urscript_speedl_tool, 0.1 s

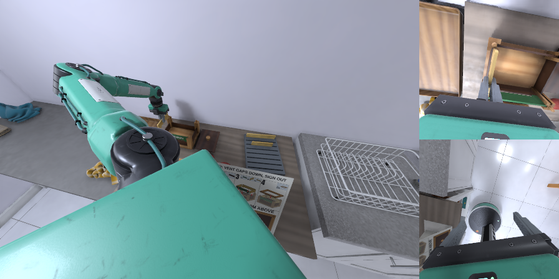R 495 458 -160, 0 100 0, 21 0 -98, 110. L -313 609 717, 0 100 0, 97 0 -26, 5. Base. Head 58 48. Camera 751, 0 75 67, 100 0 0

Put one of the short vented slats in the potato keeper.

speedl(in_tool([0.000, 0.000, 0.000, 0.00, 0.00, 0.00]), a=5) # right
rq_move(0) # right
speedl(in_tool([-0.002, -0.013, 0.007, 0.00, 0.00, 0.00]), a=5) # left
rq_move(255) # left
set_base([0.000, 0.000, 0.00])
set_head([0.00, 0.00])
